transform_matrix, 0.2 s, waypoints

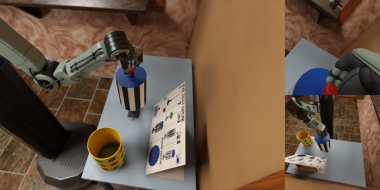R 541 207 1133, 0 0 -100, 5 100 0, 26, tips 20 31 149, 31 76 150, 8 76 150, -13 49 80. Camera 760 -339 1715, -17 57 -80, 96 27 -1
matrix: -0.999 0.053 0.000 0.541 0.053 0.999 -0.005 0.207 -0.001 -0.005 -1.000 1.133; gripper: 0.026; thumb: 0.020 0.031 0.149; index: 0.031 0.076 0.150; middle: 0.008 0.076 0.150; ring: -0.013 0.049 0.080

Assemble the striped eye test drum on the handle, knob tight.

matrix: -0.999 0.053 0.000 0.541 0.053 0.999 -0.005 0.207 -0.001 -0.005 -1.000 1.132; gripper: 0.023; thumb: 0.020 0.030 0.149; index: 0.031 0.071 0.150; middle: 0.008 0.073 0.149; ring: -0.013 0.049 0.079
